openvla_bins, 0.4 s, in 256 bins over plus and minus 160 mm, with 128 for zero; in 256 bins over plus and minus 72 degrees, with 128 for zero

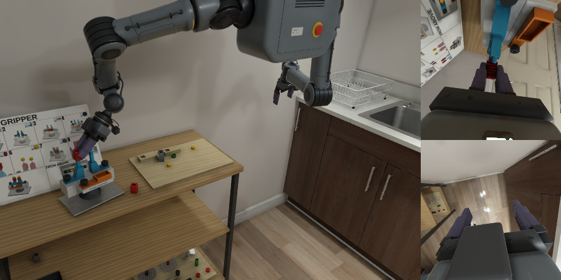R 397 -227 1776, -1 69 72, 83 -40 39, 94. L -453 44 1126, -52 84 -14, 72 35 -60, 24. Base. Camera 775, 4 -88 -47

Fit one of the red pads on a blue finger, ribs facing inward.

128 128 128 128 128 128 255 128 129 129 128 128 128 58 128 128 128
